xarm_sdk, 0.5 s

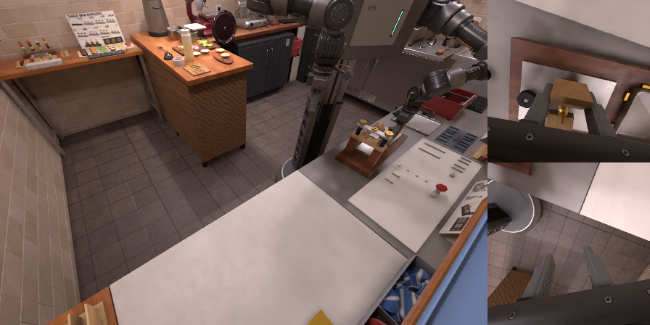R 432 -351 1182, 0 0 -100, 89 -45 0, 42. L 330 193 941, 0 0 -100, 56 -83 0, 43. Base. Camera 1112 -696 1580, -70 8 -71, 10 99 0
right.set_servo_cartesian([431.8, -350.9, 1181.8, -180.0, -0.2, 63.5])
right.set_gripper_position(321)
left.set_servo_cartesian([330.4, 193.4, 940.8, 180.0, -0.2, 34.1])
left.set_gripper_position(333)
base.move(0.0, 0.0, 0.0)

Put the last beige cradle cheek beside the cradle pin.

right.set_servo_cartesian([431.7, -350.3, 1182.1, -180.0, -0.2, 63.5])
left.set_servo_cartesian([332.5, 195.0, 935.8, 179.9, -0.1, 33.6])
left.set_gripper_position(256)
base.move(-0.1, 0.0, 0.0)
